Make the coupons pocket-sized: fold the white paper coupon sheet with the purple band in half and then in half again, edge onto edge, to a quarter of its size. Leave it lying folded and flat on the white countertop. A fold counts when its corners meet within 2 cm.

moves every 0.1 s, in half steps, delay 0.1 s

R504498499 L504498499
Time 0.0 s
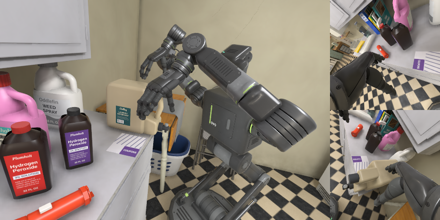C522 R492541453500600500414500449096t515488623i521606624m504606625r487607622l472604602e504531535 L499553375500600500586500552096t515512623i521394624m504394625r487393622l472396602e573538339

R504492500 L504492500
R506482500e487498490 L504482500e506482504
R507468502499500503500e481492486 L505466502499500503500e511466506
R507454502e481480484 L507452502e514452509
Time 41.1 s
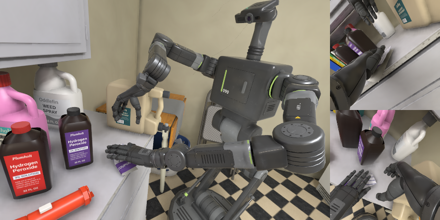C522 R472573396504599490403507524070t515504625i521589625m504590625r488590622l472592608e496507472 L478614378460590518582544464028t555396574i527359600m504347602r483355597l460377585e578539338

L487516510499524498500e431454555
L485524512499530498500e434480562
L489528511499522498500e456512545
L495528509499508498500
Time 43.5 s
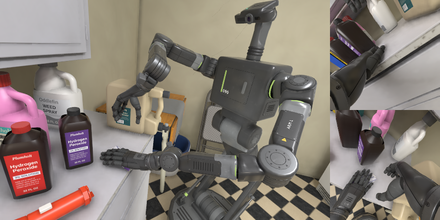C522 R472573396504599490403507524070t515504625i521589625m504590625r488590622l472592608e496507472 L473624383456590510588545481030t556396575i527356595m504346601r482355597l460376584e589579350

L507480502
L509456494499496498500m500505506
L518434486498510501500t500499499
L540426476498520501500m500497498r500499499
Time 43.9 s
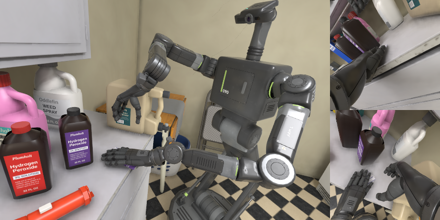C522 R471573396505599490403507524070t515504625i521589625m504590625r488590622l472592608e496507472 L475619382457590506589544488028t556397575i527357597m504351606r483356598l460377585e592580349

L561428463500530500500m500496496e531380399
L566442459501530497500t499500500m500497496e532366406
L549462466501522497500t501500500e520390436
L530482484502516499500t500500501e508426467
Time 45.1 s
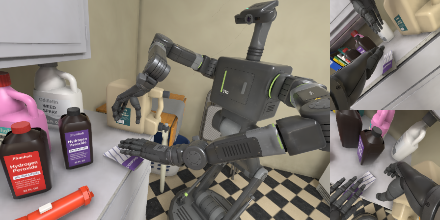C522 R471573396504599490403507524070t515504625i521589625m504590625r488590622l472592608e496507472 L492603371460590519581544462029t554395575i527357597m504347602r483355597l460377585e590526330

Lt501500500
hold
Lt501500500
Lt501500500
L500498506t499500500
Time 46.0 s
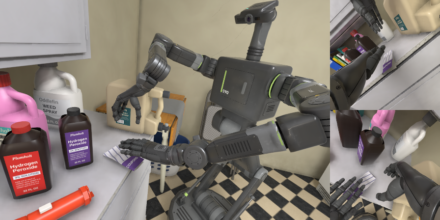C522 R471573396504599490403507524070t515504625i521589625m504590625r488590622l472592608e496507472 L492604371461590518581543461029t556396574i527357597m504347602r483355597l460377585e590527330

hold
Lt502501501i499501502m500501501
Lt519519511i496509510m499519515r500509508l500501501
Lt522548530i492522519m499572521r502546523l502521515
Lt500575543i491532522m501601488r505590506l511563514
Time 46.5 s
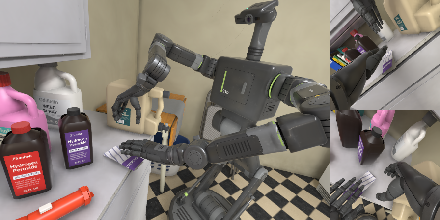C522 R471573396504599490403507524070t515504625i521589625m504590625r488590622l472592608e496507472 L492604371461590518581543461029t573415586i522366608m503376621r483371610l461382591e590527330

Lt456589539i493528516m503581459r507589465l517578484
Lt445570521m502535457r506554450l513556460
Lt459541503m501507480l511520465
Lt483518497m500502493l505502486
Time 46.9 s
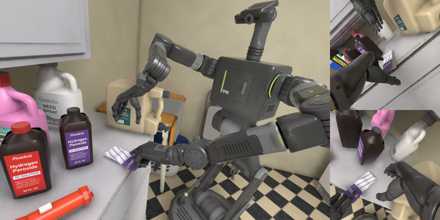C522 R471573396504599490403507524070t515504625i521589625m504590625r488590622l472592608e496507472 L492604371461590518581543461066t525506625i515394623m506456579r490460572l478461566e591527330

Lt490507498m500500495r500500494l502500494
Lm500500496l500499496
hold
Ll500500499
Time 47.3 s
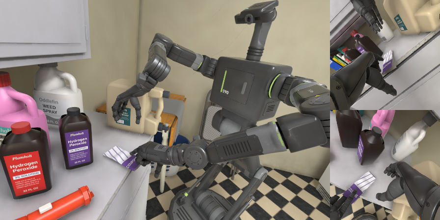C522 R471573396504599490403507524070t515504625i521589625m504590625r488590622l472592608e496507472 L492604371461590518581543461072t516512623i515394624m506456574r490460566l479461560e591527330

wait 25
L495496504501502504500t500495502i500511502
L487496505502504506500t500489502i500517502
L483496507502506506500t500488501i500516501
L483496507502506506500t500489500i500510500e479496513
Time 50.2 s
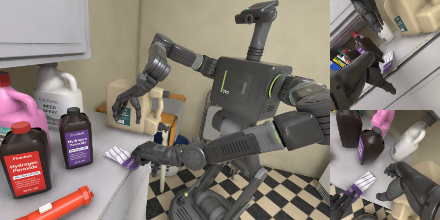C522 R472573396504599490403507524070t515504625i521589625m504590625r488590622l472592608e496507472 L490603372459589521579546460056t516504625i515410626m506456574r490460566l479461560e587526332

L483494507502506506500i500504500e481500512
L485496506502506506500e486508508
L486500508t499497498
L487510510t499501500i500503500
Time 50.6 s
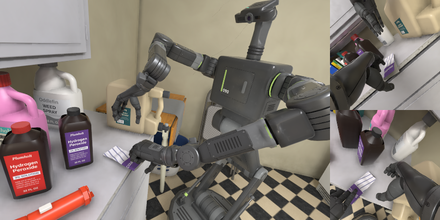C522 R472574396505599491403507524070t515504625i521589625m504590625r488590622l472592608e496508472 L487604373457587523576549458046t515496624i515414626m506456574r490460566l479461560e584527333

L485504510501500502500t500496501i500507500m500500497r500499498l500500498
L485510512t500499500i500499500m501500500r500499500l500500499e488520509
L484510513t500494500i500502500m501500500r500500499e488524509
L479508513t500498500i500496500m500500502r500500501l500500501e487524510
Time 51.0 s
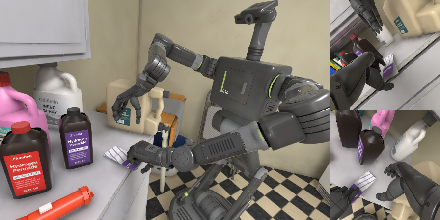C522 R471572396504599490403507524070t515504625i521589625m504590625r488590622l472592608e496506472 L483605375456587524576550458041t515493625i515417626m507457573r490460565l479461559e582530335

L480512514t500499500
L480506514
L488500509
hold
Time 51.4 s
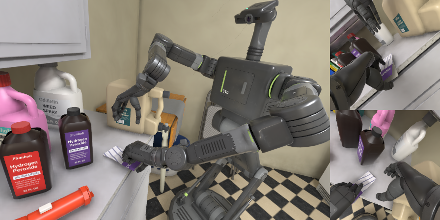C522 R471573396504599490403507524070t515504625i521589625m504590625r488590622l472592608e496507472 L480607377456587524576550458041t515492625i515415626m506456574r490460566l478461560e579533337

hold
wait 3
L502498499
hold
hold
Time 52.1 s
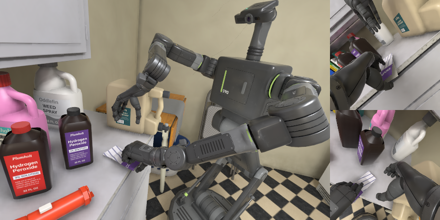C522 R471573396504599490403507524070t515504625i521589625m504590625r488590622l472592608e496507472 L480607376456587524576550458041t515492625i515415626m506456574r490460566l478461560e579533337

hold
L497508503
L496520506e494526507
L496526506e498532505
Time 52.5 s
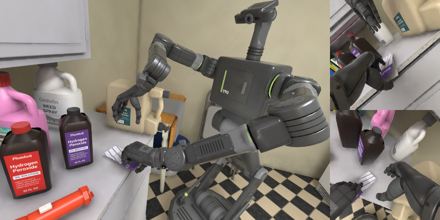C522 R472573396504599490403507524070t515504625i521589625m504590625r488590622l472592608e496507472 L479609377456587524576550458041t515492625i515415626m506456574r490460566l478461560e578535337

L501520502501500502500t500499500i500502500e504534500
L509516501508500514500e522552491
R503496501 L515512500515500526500t500496500i500505500m500500497r500500498l501500498e540574486
L519512499520500533500t500495500i500505500r500500497e544586491
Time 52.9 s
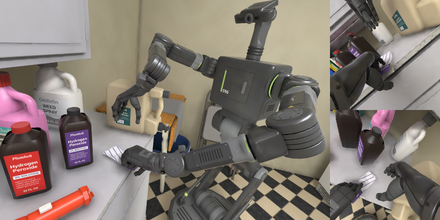C522 R471573396504599490403507524070t515504625i521589625m504590625r488590622l472592608e496507472 L480612377450582528572558460040t515491625i515415626m506456574r490460566l479461559e582544336

L520510496519500538500t500496500m500500497l501500497e539580500
L520510496519498538500t500497500i500506500m500500497r500500497e526570507
L519508499518498536500t500497500i500505500m500500497r500500497l500500498e520562512
L519502499514500525500t500501500i500502500m500500504r500500503l500500503e518544508
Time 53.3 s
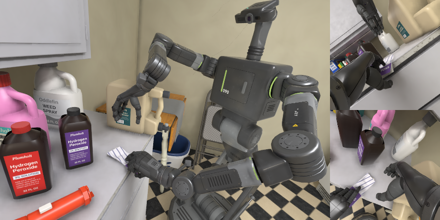C522 R472573396504599490403507524070t515504625i521589625m504590625r488590622l472592608e496507472 L482613377432563537555578470033t515486625i515419626m506456569r490460562l479461556e589558336

L521498498508500514500t500497500i500505500m500500505e517522500
L518494497t500496500i500505500
L517494500t500494500i500507500
L509492501
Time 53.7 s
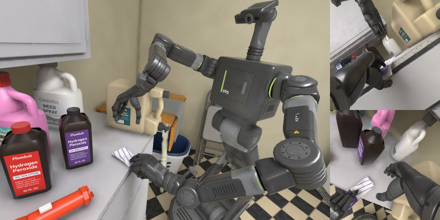C522 R472573396504599490403507524070t515504625i521589625m504590625r488590622l472592608e496507472 L486613376428557539550582472027t515482625i515423626m506456574r490460566l479461559e592561336

L503492501t500494500i500506500
L497492503i500507500
L497492503t500493500i500507500
L498492505i500508500
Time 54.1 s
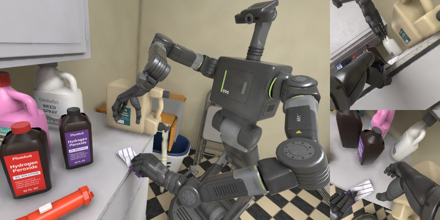C522 R472573396504599490403507524070t515504625i521589625m504590625r488590622l472592608e496507472 L485612376428557539550582472019t515477625i515429626m506456574r490460566l479461559e592560335

L498492505t500495499i501508499
L498492505t500494499i501509499
L497492503i501509499
L500490504
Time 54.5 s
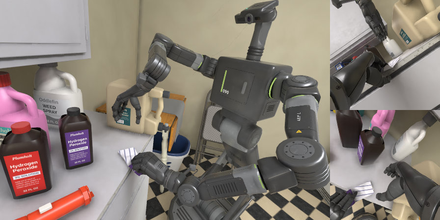C522 R472573396504599490403507524070t515504625i521589625m504590625r488590622l472592608e496507472 L485610377428557539550582472009t516470624i515436626m506456574r490460566l479461559e592559335

L503490503t500497500i501507499
L505488502i501507500
L504488500t499497500
L504488500t499497500i500506500
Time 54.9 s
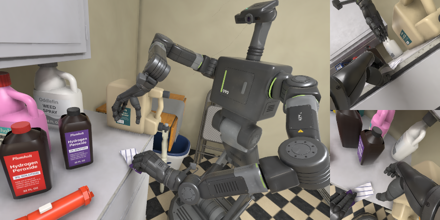C522 R472573396504599490403507524070t515504625i521589625m504590625r488590622l472592608e496507472 L485609377428558539550582472003t515467624i516443626m506456574r490460566l479461559e593559334

Lt500496500i501507499
L503494503t500496500i501507499
L501494504t500496500i501506498
L501494502t500496500
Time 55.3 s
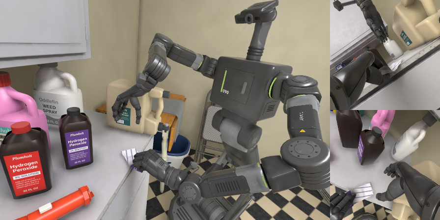C522 R472573396504599490403507524070t515504625i521589625m504590625r488590622l472592608e496507472 L486608377428558539550582472000t515464624i517449626m506456574r490460566l479461559e593558334

Lt500495500
Lt500494500
Lt500493499i500503499
Lt500496499i500501500
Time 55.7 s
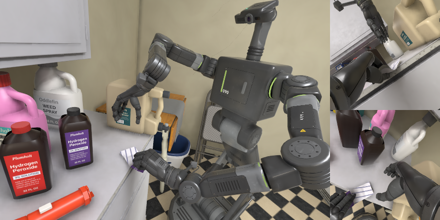C522 R472573396504599490403507524070t515504625i521589625m504590625r488590622l472592608e496507472 L486608377428558539550582472000t515462626i516448625m506456574r490460566l479461559e593558334

Lt501491497i501505498m500500499r500500499l500500499
R507508497 Lt501491497i501507498m500500497r500500497l500500497
R523530487502500499500
R536550477504500499500 Lm500500497r500500497l501500497
